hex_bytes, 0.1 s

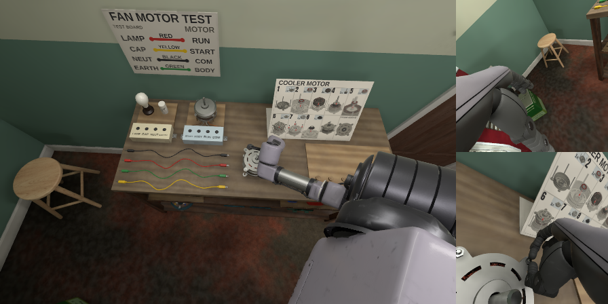R 187 880 416, -1 100 0, 47 0 88, 0, tips 14 37 107, 21 53 107, 5 44 69, -11 40 61, -27 38 55. L -314 756 -351, 0 100 0, 91 0 -42, 96, tips 15 12 123, 26 -105 124, 5 -106 125, -16 -106 122, -40 -102 103. Base. Head -57 65. Camera 953, 0 91 42, 100 0 0

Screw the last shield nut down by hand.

800800800800800800FE880080080080080080080080080080080080080080D7F2800800800800800800000800800800800800800800800800800800800800800800800800800800800
